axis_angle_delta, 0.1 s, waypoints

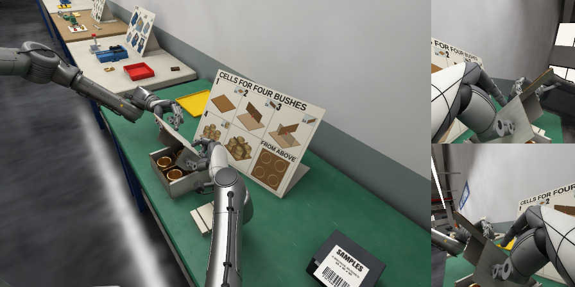R 578 -120 150, -4 91 -42, 82 27 51, 20, tips 14 25 134, 17 76 135, 7 47 80, -11 43 71. L 614 16 150, -49 -77 -41, -58 64 -51, 15, tips 15 -27 134, 16 -68 136, 7 -47 78, -11 -44 69. Base. Camera 225 -533 624, 58 52 -63, 67 -74 0

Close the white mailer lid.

right position: -1.0 0.5 -1.0; rotation: -0.21 -0.98 0.00 8.6; gripper: 2.1; thumb: 0.0 0.0 0.0; index: 0.0 0.0 0.0; middle: 0.0 0.0 0.0; ring: 0.0 0.0 0.0
left position: -1.0 0.2 -1.0; rotation: -0.29 -0.96 0.00 8.7; gripper: 1.9; thumb: 0.0 0.0 0.1; index: 0.0 -0.8 0.0; middle: 0.0 0.0 0.3; ring: 0.0 0.1 0.2
base: 0.0 0.0 0.0
